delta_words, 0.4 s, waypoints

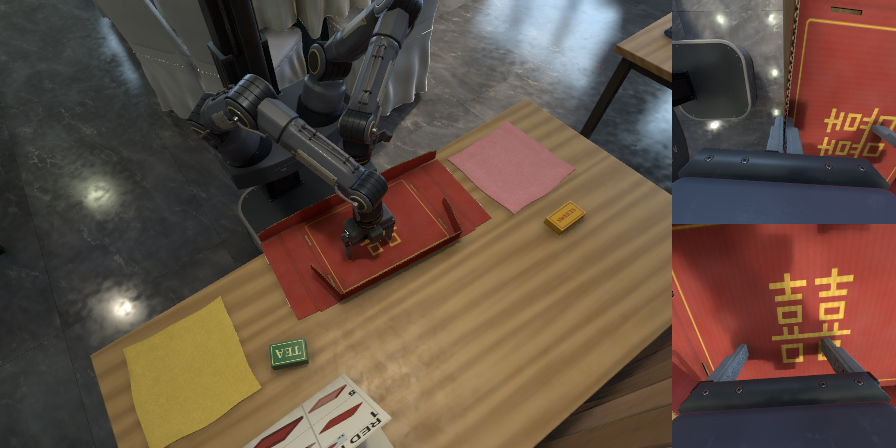R 11 911 533, 0 100 0, 89 0 46, 106. L -6 893 705, 0 100 -2, 47 -1 -88, 2. Base. Camera 1706, -7 83 55, 100 8 0

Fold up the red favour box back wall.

R down 13 tipaway 0 L up 1 tipaway 1 close 2 B500500500
